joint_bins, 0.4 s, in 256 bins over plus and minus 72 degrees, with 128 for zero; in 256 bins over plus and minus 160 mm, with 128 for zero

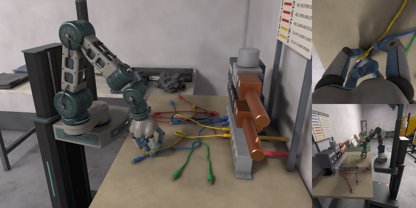R joints 80 -79 5 136 -11 32 42, 383 -112 20, 11 16 -98, 80 -59 -1, 13, tips 0 -15 159, 45 0 157, 0 18 158, 23 0 98. Torso joints 556. Base. Camera 758 -962 601, -35 86 -38, 93 36 -2

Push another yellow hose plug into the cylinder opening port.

128 128 128 128 128 128 128 0 128 128 128 128 128 128 128 128 128 128 128 128 128 128 128 128
